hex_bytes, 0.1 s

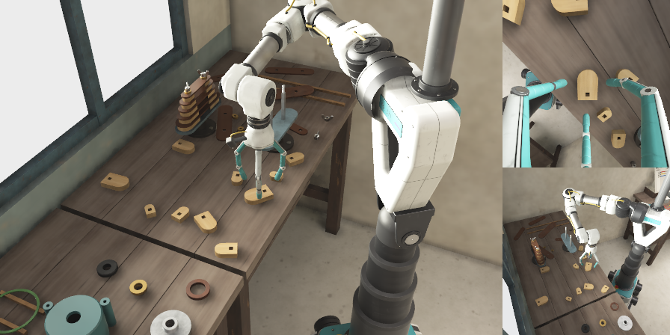R 0 996 1163, 0 100 0, 6 0 100, 91, tips 0 -51 200, 46 26 200, -45 26 200. Base. Camera 1051, -2 63 78, 100 3 0

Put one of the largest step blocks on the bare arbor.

7FD80380880080080097C8008257F37C37E17F383C7E17F3800800800
